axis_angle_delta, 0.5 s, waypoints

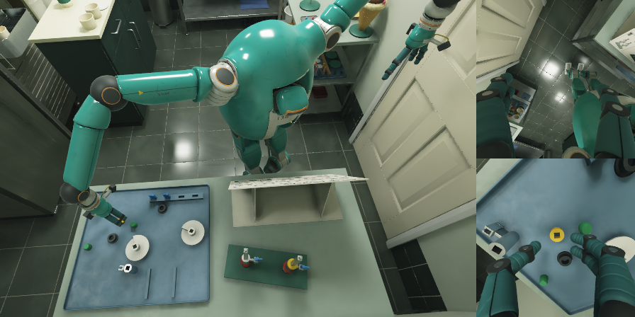R 79 -764 64, 0 1 -100, 88 48 0, 46, tips 0 -32 146, 12 31 147, -12 31 146. L 300 320 360, 0 0 -100, 0 -100 0, 126, tips 0 75 145, 12 -74 147, -12 -74 147. Base. Camera 584 -516 939, -44 26 -86, 55 83 -3

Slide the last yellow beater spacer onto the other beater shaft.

right position: 0.2 0.1 -4.4; rotation: -1.00 0.01 -0.09 0.2; gripper: 4.6; thumb: 0.0 -0.1 0.0; index: 0.0 0.0 0.0; middle: 0.0 0.0 0.0
left position: 0.0 0.0 0.0
base: 0.0 0.0 0.0
